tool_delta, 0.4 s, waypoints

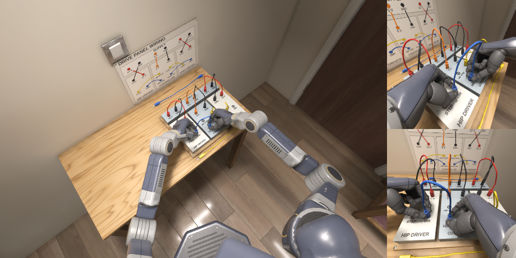R 49 896 471, -53 83 -17, -32 -2 95, 0, tips 16 40 123, 16 59 126, 6 45 63, -10 42 56, -22 41 51. L -22 896 443, 54 84 9, 7 7 -100, 0, tips 19 -39 123, 16 -58 126, 6 -45 63, -10 -43 56, -22 -42 51. Base. Camera 957, -3 89 45, 100 3 0

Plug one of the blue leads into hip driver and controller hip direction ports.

R501500499501499501500t503528487i507466482m500500502r500500502l501500501 L501499499498499499500t500489496i502513496m500500500r499500500l501500501
